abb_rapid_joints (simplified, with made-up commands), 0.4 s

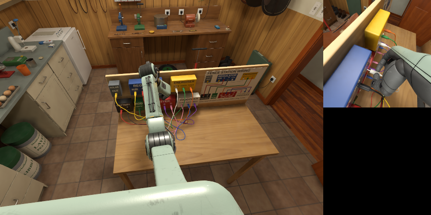R joints -93 49 66 -21 -101 97, 98 746 262, -28 32 -90, 95 -3 -31, 0, tips 24 41 129, 25 66 131, 8 53 78, -13 50 70. Torso joints 771. Base. Head 83 48. Camera 39 78 890, 8 66 -74, 99 -12 0
MoveAbsJ [-93.1,49.3,66.0,-21.4,-100.8,96.8], v10, fine, tool0;
g_MoveTo 0.0;
Set_thumb [23.6,41.0,128.7];
Set_index [24.9,66.0,131.3];
Set_middle [8.5,53.2,78.0];
Set_ring [-13.4,50.5,69.7];
Set_torso [771.3];
Set_base [0.0,0.0,0.0];
Set_head [83.2,48.0];

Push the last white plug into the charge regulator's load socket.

MoveAbsJ [-93.1,49.5,65.5,-21.4,-100.5,96.9], v10, fine, tool0;
g_MoveTo 0.1;
Set_thumb [23.8,45.2,126.6];
Set_index [25.6,62.1,129.3];
Set_middle [8.5,53.2,78.2];
Set_ring [-13.5,50.5,69.8];
Set_base [0.1,0.0,0.0];
